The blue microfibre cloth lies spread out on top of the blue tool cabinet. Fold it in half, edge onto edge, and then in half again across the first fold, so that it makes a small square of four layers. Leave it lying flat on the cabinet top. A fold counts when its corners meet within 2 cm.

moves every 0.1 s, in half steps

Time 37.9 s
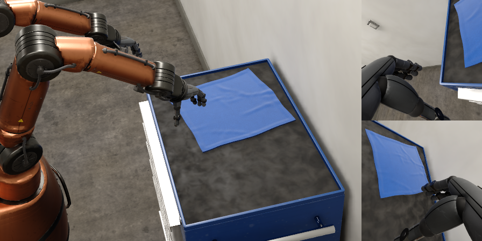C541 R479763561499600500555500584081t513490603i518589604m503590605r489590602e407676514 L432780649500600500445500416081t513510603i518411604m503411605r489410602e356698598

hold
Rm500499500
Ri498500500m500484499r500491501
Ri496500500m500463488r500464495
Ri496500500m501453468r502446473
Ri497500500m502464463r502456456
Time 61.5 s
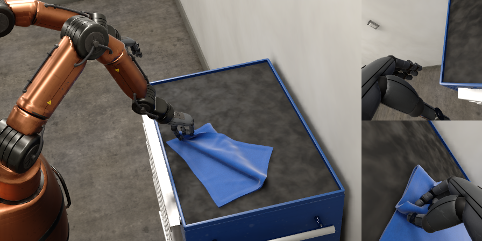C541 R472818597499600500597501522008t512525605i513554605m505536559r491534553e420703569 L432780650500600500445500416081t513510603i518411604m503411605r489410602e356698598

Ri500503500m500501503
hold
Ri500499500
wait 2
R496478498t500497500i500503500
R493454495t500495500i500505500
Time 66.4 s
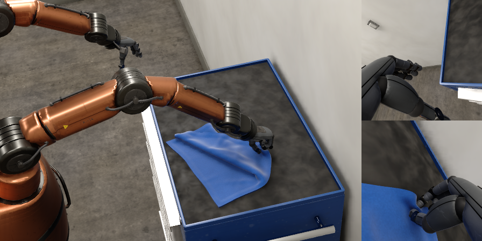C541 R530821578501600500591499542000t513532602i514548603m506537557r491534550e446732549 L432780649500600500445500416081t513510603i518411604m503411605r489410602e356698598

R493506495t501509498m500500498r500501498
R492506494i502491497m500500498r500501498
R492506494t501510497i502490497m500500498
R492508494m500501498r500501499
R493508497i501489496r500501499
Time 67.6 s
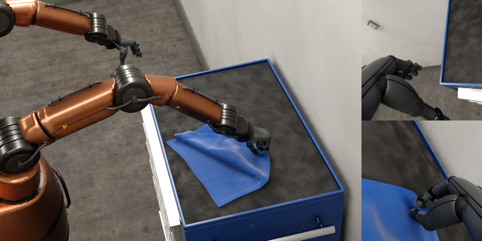C541 R527821577501600501591499542000t514532603i514547604m506538553r491536547e446729547 L432780649500600500445500416081t513510603i518411604m503411605r489410602e356698598

R497488497499492502500t501512496i502488495
R493474495498484504500
R493456491497478503500i502488495
R488442487499472502500t500513495i501487495
R481434477500468500500
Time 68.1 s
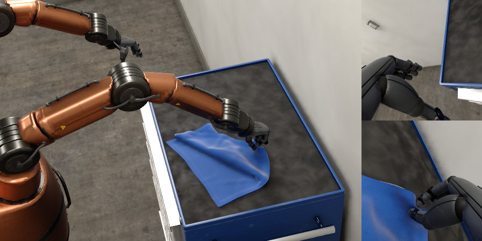C541 R526812575500600500583501556000t514532603i515547604m506538553r491536547e446723541 L432780650500600500445500416081t513510603i518411604m503411605r489410602e356698598

R474436468499466502500
R470442462499466502500
R465450458499466502500t500514495
R460458451501466503500
R457468448501466503500
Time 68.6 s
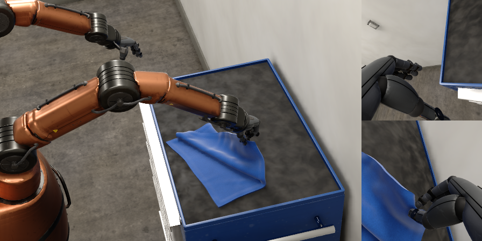C541 R517798565500600499561501579000t514533604i514547604m506538553r491536547e443710524 L432780650500600500445500416081t513510603i518411604m503411605r489410602e356698598

R456478445500466500500i502486494
R454490444499466502500
R454502444501466503500
R454512442501464503500
R456522445499466502500
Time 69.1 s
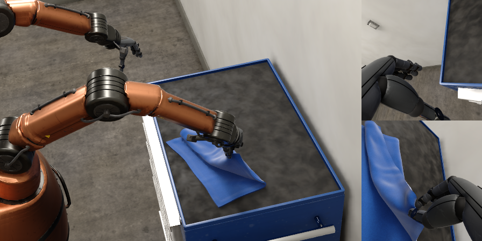C541 R505796550500600500532500595000t515533604i514547604m506538553r491536547e439706511 L432780650500600500445500416081t513510603i518411604m503411605r489410602e356698598

R460532451499466502500
R464540457499466502500
R468546461499470502500
R475548470500480500500
R483544478500488500500
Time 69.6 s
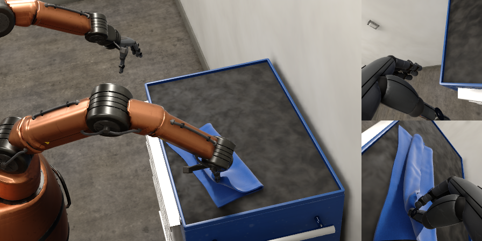C541 R497805539500600499506501600000t515533604i514547604m506538553r491536547e441711504 L432780649500600500445500416081t513510603i518411604m503411605r489410602e356698598

R489526489e508514501
hold
hold
hold
R506510502500496500500
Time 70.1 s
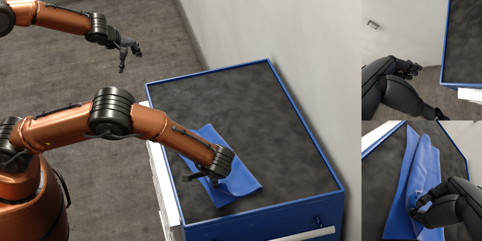C541 R495810537499600499503501600000t515533604i514547604m506538553r491536547e442713504 L432780650500600500445500416081t513510603i518411604m503411605r489410602e356698598

R511520505500490500500
R513526505500488500500
R512526503500488500500
R506524500
R502520501501498498500
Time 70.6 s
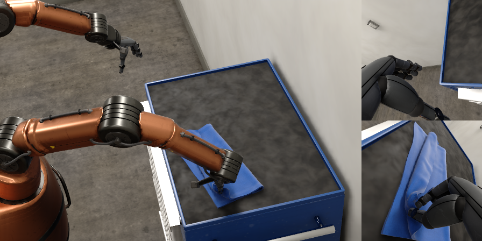C541 R498816538499600500494500600000t515533604i514547604m506538553r491536547e445721505 L432780649500600500445500416081t513510603i518411604m503411605r489410602e356698598

R500512500
hold
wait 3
Rt498507497i501492497m500500502r500499502
Rt498496500i500503500m500499506r500499504
Rt497490501i499509501r500498508
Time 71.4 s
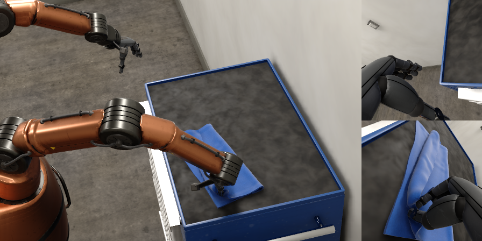C541 R498818538500600500494500600000t515531604i513548604m506537556r491535550e446722505 L432780649500600500445500416081t513510603i518411604m503411605r489410602e356698598

Rt497489501i499510501
Rt498491501i499509501
R500500500t499496500i499504500m500500502
Rt500499500i500501500
Ri500499500
Rm499500502
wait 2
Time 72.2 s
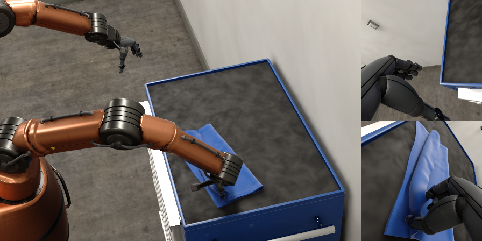C541 R498818538500600500494500600013t513522604i513557605m505537561r491534555e446722505 L432780649500600500445500416081t513510603i518411604m503411605r489410602e356698598

R499484497500496500500t500497500i500503500m500500501
R495466496500492500500t500494500i500506500
R494454493500488500500t500493500i500507500
R494448493499486502500
R496454494499488502500t500494500i500506500
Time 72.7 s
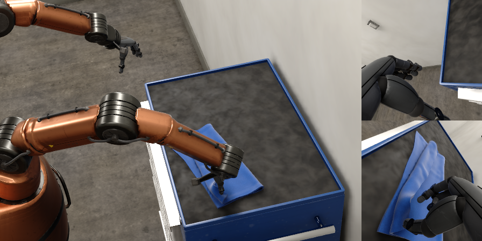C541 R497809537500600500486500599022t512515605i513564605m505537562r491534555e444717505 L432780649500600500445500416081t513510603i518411604m503411605r489410602e356698598

R498464495502490501500i500504500
R497480497
hold
hold
hold
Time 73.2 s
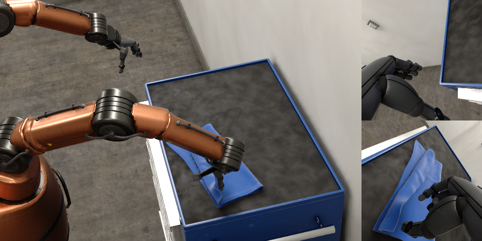C541 R496804536500600501481499598028t512511605i513567605m505537562r491534555e443715505 L432780649500600500445500416081t513510603i518411604m503411605r489410602e356698598

hold
hold
hold
R499500502
hold
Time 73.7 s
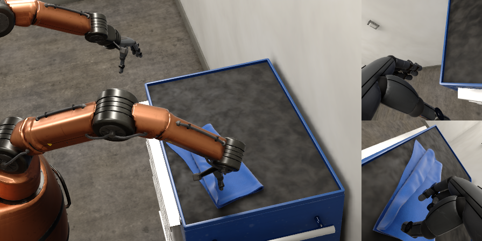C541 R497805536500600501481499598028t512511605i513567605m505537562r491534555e443715505 L432780649500600500445500416081t513510603i518411604m503411605r489410602e356698598

hold
hold
R507510509498492499500
R515522521498486499500
R517530527498484499500
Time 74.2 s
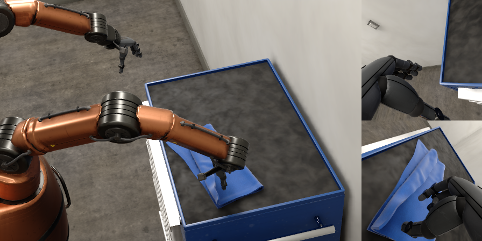C541 R499808539500600500475500597028t512511605i513567605m505537562r491534555e445719507 L432780649500600500445500416081t513510603i518411604m503411605r489410602e356698598

R514532523498486499500
R507536514500490500500
R498536506
R480526502
R464512503
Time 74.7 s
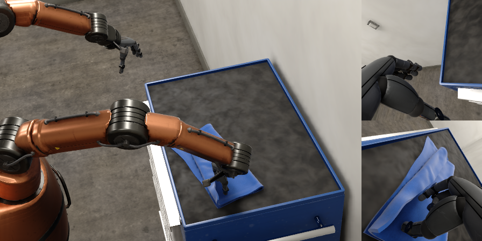C541 R498816542500600500469500595028t512511605i513567605m505537562r491534555e448726509 L432780649500600500445500416081t513510603i518411604m503411605r489410602e356698598

R457500504
R454496507
R457494510
R459494516
R470496526
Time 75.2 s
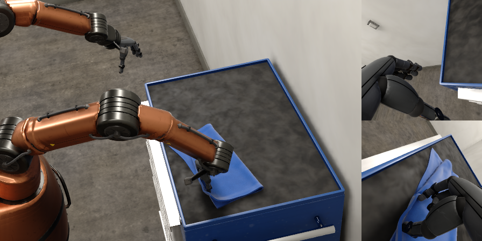C541 R486816545500600499469501595028t512511605i513567605m505537562r491534555e444717507 L432780649500600500445500416081t513510603i518411604m503411605r489410602e356698598

R483498536
R489500543
R488500545
R488500545
R488498545
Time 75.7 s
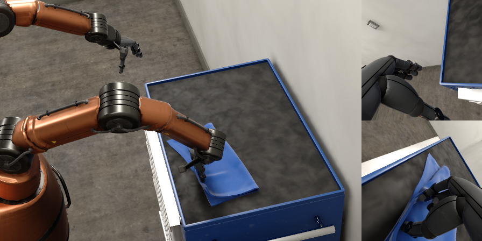C541 R482816557500600499469501595028t512511605i513567605m505537562r491534555e444716512 L432780649500600500445500416081t513510603i518411604m503411605r489410602e356698598

R488498545
R486498544
R486500544
R486500544
R486498544
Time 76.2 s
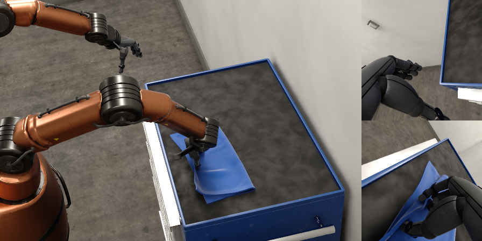C541 R479816569500600499469501595028t512511605i513567605m505537562r491534555e445715517 L432780649500600500445500416081t513510603i518411604m503411605r489410602e356698598

R485498541
R485498541501500498500
R487498538
R493498523
hold
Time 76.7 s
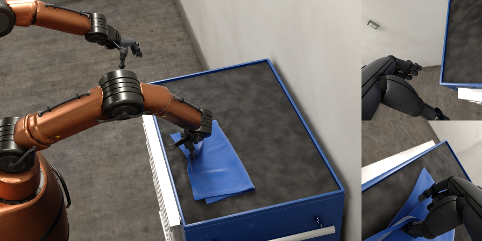C541 R476815578500600499469501595028t512511605i513567605m505537562r491534555e445715522 L432780650500600500445500416081t513510603i518411604m503411605r489410602e356698598

hold
hold
hold
R497484497
R495468491
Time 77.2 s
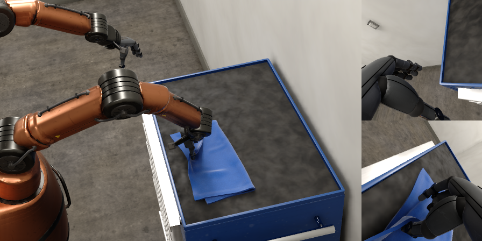C541 R476813577500600499469501595028t512511605i513567605m505537562r491534555e444714522 L432780650500600500445500416081t513510603i518411604m503411605r489410602e356698598

R493456486
R494450489
R504460506500502500500
R516476528
R526488541501502503500
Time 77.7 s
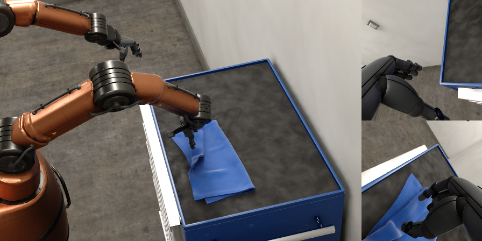C541 R477804580500600500470501595028t512511605i513567605m505537562r491534555e441707522 L432780649500600500445500416081t513510603i518411604m503411605r489410602e356698598

R532494548502504501500
R532496550
R531494552500504500500
R532494550500504500500
R532494548
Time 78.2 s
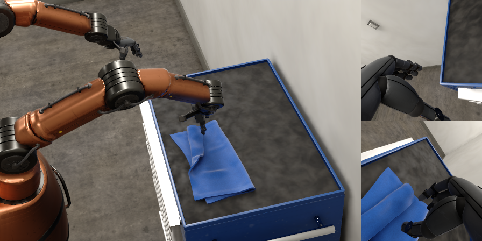C541 R485803592499600500473500596028t512511605i513567605m505537562r491534555e444714531 L432780649500600500445500416081t513510603i518411604m503411605r489410602e356698598

R527496544501502498500
R522496535501504498500
R511496520
hold
R500498500
hold
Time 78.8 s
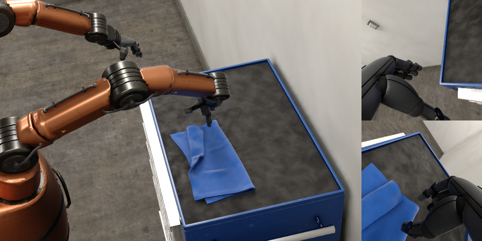C541 R490802599500600500475500597028t512511605i513567605m505537562r491534555e445719537 L432780649500600500445500416081t513510603i518411604m503411605r489410602e356698598

R500502500500502500500
R504520502500512500500
R505538504500522500500
R505552504500526500500
R505558504500524500500
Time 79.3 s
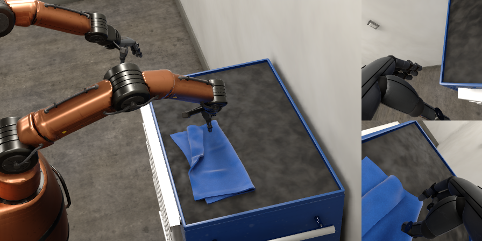C541 R491809600500600500488500599028t512511605i513567605m505537562r491534555e446721537 L432780649500600500445500416081t513510603i518411604m503411605r489410602e356698598

R501552503500514500500
R495540502
R485520500501502498500
R471506497
R466498495e494476493
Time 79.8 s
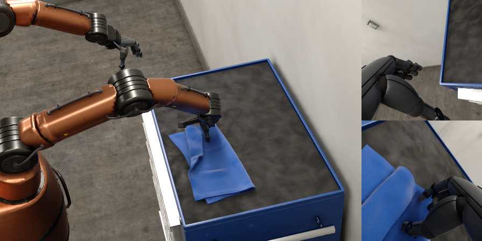C541 R489818600500600500495500600028t512511605i513567605m505537562r491534555e447724536 L432780650500600500445500416081t513510603i518411604m503411605r489410602e356698598

R462498497
R462498497
R463496496
R462490497
R462486497
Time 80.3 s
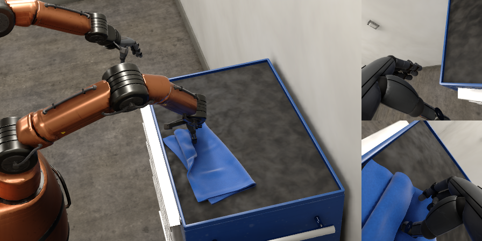C541 R478817599500600500495500600028t512511605i513568605m505537562r491534555e445718534 L432780649500600500445500416081t513510603i518411604m503411605r489410602e356698598

R465486496
R465484496
R465484496
R467484497
R472476499
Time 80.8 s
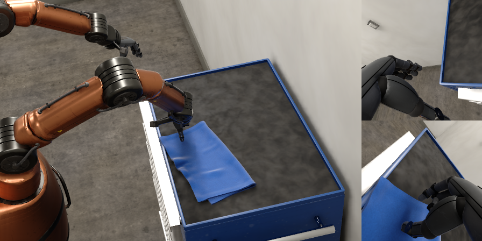C541 R469813598500600500495500600028t512511605i513568605m505537562r491534555e443711531 L432780649500600500445500416081t513510603i518411604m503411605r489410602e356698598

R479470498
R483466499
R483468499
R490480498
hold
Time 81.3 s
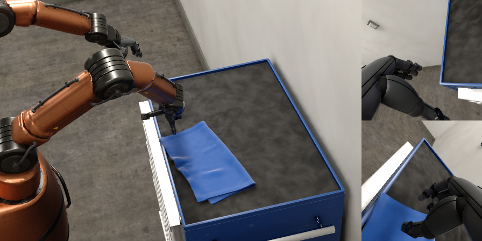C541 R464806598500600500495500600028t512511605i513568605m505537562r491534555e439704529 L432780649500600500445500416081t513510603i518411604m503411605r489410602e356698598

hold
R500500500
R503500499
R515504495500496500500
R533510492500494500500
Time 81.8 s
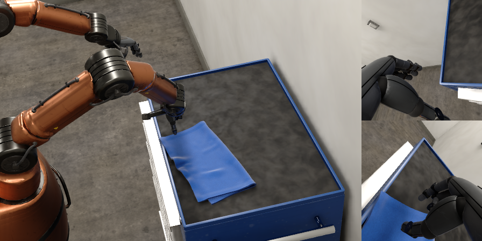C541 R465806598500600500495500600028t512511605i513568605m505537562r491534555e439705529 L432780649500600500445500416081t513510603i518411604m503411605r489410602e356698598

R549514490502492501500
R562516486502488501500
R569518485500488500500
R568520487498488499500
R554526490500490500500
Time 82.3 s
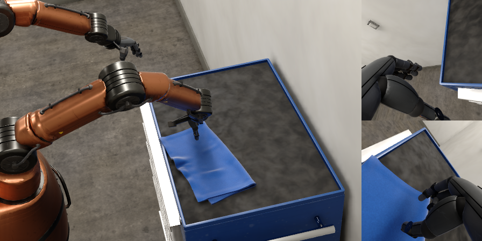C541 R480810595500600500485500599028t512511605i513568605m505537562r491534555e445716531 L432780649500600500445500416081t513510603i518411604m503411605r489410602e356698598

R538532492500494500500
R519534495500496500500
R505528498
R500516500
hold
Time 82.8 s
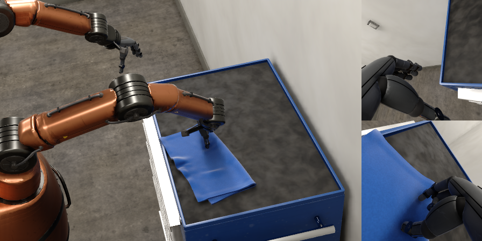C541 R488818594499600501481499598028t512511605i513568605m505537562r491534555e448725533 L432780649500600500445500416081t513510603i518411604m503411605r489410602e356698598

hold
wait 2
R498502499
hold
R500500500500502500500
R509500504500506500500
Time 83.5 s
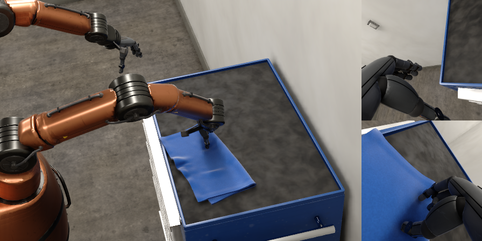C541 R488819594500600501482499598028t512511605i513568605m505537562r491534555e448725532 L432780649500600500445500416081t513510603i518411604m503411605r489410602e356698598

R520500508500512500500
R525502512498516499500
R528502511499518497500
R528500511501516498500
R522500509500514500500
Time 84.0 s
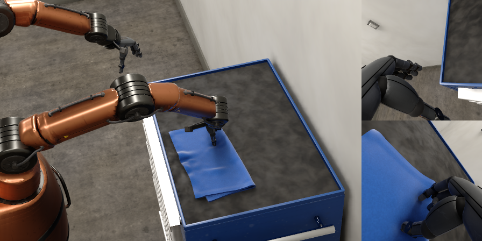C541 R494819596500600500495500600029t513511605i513567605m505537562r491534555e449728535 L432780649500600500445500416081t513510603i518411604m503411605r489410602e356698598

R513500505
R506500502500504500500
Ri499500500
hold
R500496500
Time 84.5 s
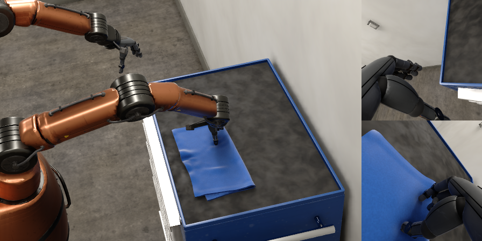C541 R496819597500600500499500600029t513511605i512567605m505537562r491534555e449728536 L432780649500600500445500416081t513510603i518411604m503411605r489410602e356698598

R500478500
R498458495
R493446480500498500500
R490448461500494500500i501500500
R486466434500490500500
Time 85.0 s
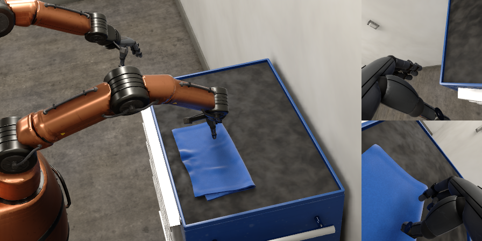C541 R495809593500600500497500600029t512511605i512568605m505537562r491534555e446720532 L432780650500600500445500416081t513510603i518411604m503411605r489410602e356698598

R481482410500488500500
R480490401500486500500
R480492401500486500500
R477492402499486502500
R478492405499486502500
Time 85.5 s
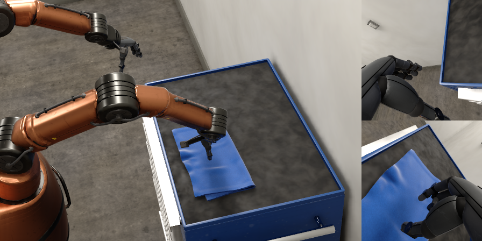C541 R489805565501600500483500599029t512511605i513567605m505537562r491534555e443712516 L432780650500600500445500416081t513510603i518411604m503411605r489410602e356698598

R480492407499486502500
R480492412499488502500
R485494427500490500500
R488496445500492500500
R494496472
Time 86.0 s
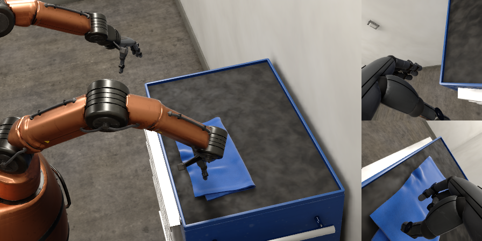C541 R485803545501600500474500597029t512511605i513567605m505537562r491534555e439708505 L432780649500600500445500416081t513510603i518411604m503411605r489410602e356698598

hold
hold
hold
R490520504502508501500t500503500i500497500
R480540507506514502500t500508499i500492499m500500499r500500499
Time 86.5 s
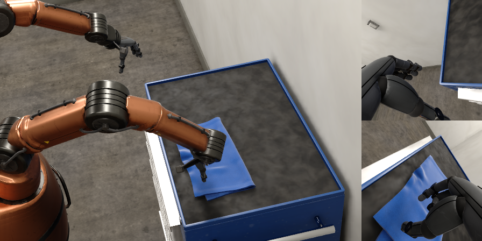C541 R484806546500600501478499597027t513512605i513566605m505537562r491534555e439709505 L432780649500600500445500416081t513510603i518411604m503411605r489410602e356698598

R475554509506516502500t500505500i500495500m500500501r500500501
R477558508506514502500t500501500i500499500
R485552505504508502500t500505500i500495500m500500499r500499500
R495540502t500502500i500499500m500501500r500499500
R500520500t500506499i500494499m500500499r500500499
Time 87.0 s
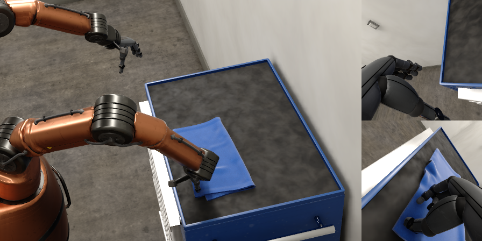C541 R480819547499600505486495599017t513518604i513560605m505537562r491533555e442716501 L432780649500600500445500416081t513510603i518411604m503411605r489410602e356698598

Rt500499500i500501500m500500501r500500501
R498500499
Ri499503501
Rt500498501
Rt500498501
Ri500501500r500500499
R500502500t500497501
Rt501500500i500498500
R500504500t501506499i501493499m500500499
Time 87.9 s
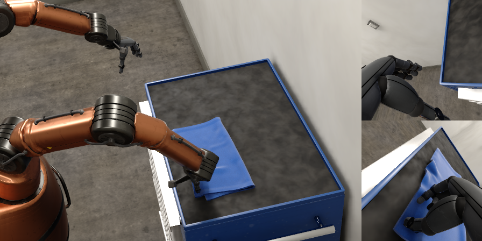C541 R480819548499600504486495599018t512518605i513561606m505537562r491533555e442716501 L432780649500600500445500416081t513510603i518411604m503411605r489410602e356698598

R499504502t501513497i502487497m500500497r500500498
R498504506t501519495i502482495
R499502508m500500497r500500497
R499500508t501510497i501491497m500500497
R500502506i501492498r500500498
